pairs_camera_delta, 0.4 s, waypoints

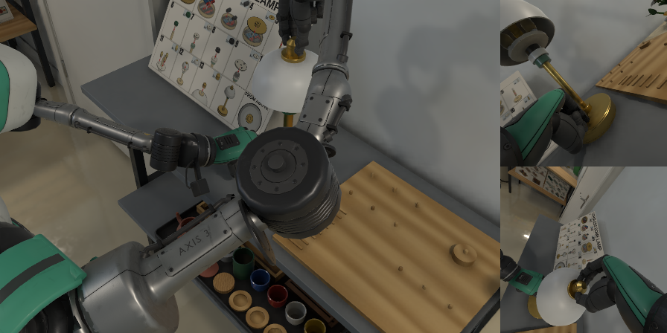R 74 -206 856, 1 72 70, -30 -66 68, 18, tips 14 30 124, 24 63 126, 6 64 126, -9 40 64, -21 39 58. L 29 9 1049, 47 47 75, -80 59 13, 0, tips 21 -44 80, 17 -51 125, 6 -44 75, -10 -40 66, -23 -39 60. Base. Camera 770, 1 -71 -71

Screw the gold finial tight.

R: position x=+1 y=+0 z=+3 rotation rx=+0.5 ry=+36.3 rz=+36.0 grip=-16 thumb thumb_x=+3 thumb_y=+16 thumb_z=-4 index index_x=-1 index_y=-9 index_z=-3 middle middle_x=-1 middle_y=-9 middle_z=-4 ring ring_x=+0 ring_y=+0 ring_z=-4 little little_x=+1 little_y=+1 little_z=-4 | L: position x=-1 y=+13 z=+16 rotation rx=-0.5 ry=-1.4 rz=+1.1 thumb thumb_x=+1 thumb_y=+0 thumb_z=+0 index index_x=+1 index_y=+6 index_z=-3 middle middle_x=+0 middle_y=+0 middle_z=-1 ring ring_x=+0 ring_y=+0 ring_z=+1 little little_x=+0 little_y=+0 little_z=+0 | base forward=+0 left=+0 turn_left=+0.0
